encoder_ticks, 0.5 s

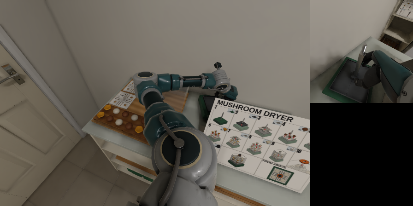R joints 72 48 107 104 -59 -48 9, -86 -719 141, 11 -40 -91, -95 -32 2, 46, tips 15 16 125, 24 77 125, 6 77 125, -10 40 66, -21 39 60. Torso joints 738. Base. Head -68 45. Camera 81 -82 612, 26 -65 -71, -93 -37 0
2872,2590,3261,3233,1382,1498,2146,46,15,16,125,24,77,125,6,77,125,-10,40,66,-21,39,60,738,0,0,2048,1275,2559

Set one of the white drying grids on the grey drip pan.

2892,2504,3149,3417,1429,1319,1992,46,15,16,125,24,77,125,6,77,125,-10,40,66,-21,39,59,739,0,0,2048,1275,2559
